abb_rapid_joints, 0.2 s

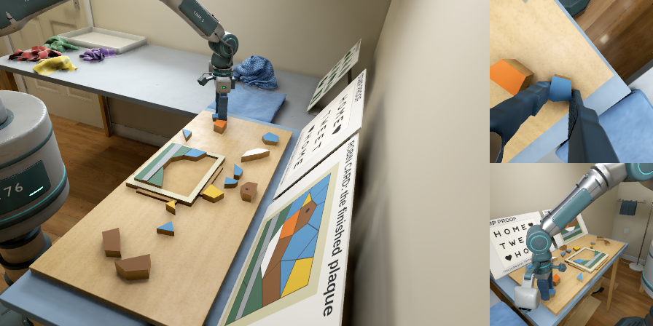R joints -69 61 69 0 49 25, 279 643 33, 1 0 -100, -70 72 0, 36. Torso joints 255. Camera 887 -199 554, -41 71 -58, 83 55 9
MoveAbsJ [-69.0,60.7,69.5,-0.4,49.5,25.0], vmax, fine, tool0;
g_MoveTo 36.3;
Set_torso [255.0];

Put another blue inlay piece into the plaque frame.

MoveAbsJ [-69.0,60.4,69.5,-0.5,49.7,25.1], vmax, fine, tool0;
g_MoveTo 33.6;
